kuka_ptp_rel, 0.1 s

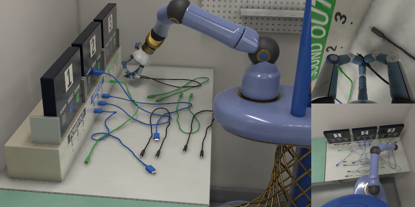R joints 4 64 -52 90 99 54 82, 607 -317 834, 54 -1 -84, -84 1 -54, 7, tips 0 -10 129, 11 5 132, -12 5 132. Torso joints 524. Base. Camera 262 1689 1645, 10 -90 -42, -99 -11 1

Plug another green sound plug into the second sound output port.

PTP_REL {A1 -0.53, A2 -1.32, A3 0.24, A4 3.07, A5 -0.03, A6 1.00, A7 -4.20}
GRIP(0.0)
SET_index({index_x -1.0, index_y -0.5, index_z -1.0})
SET_middle({middle_x 1.0, middle_y -0.5, middle_z -1.0})
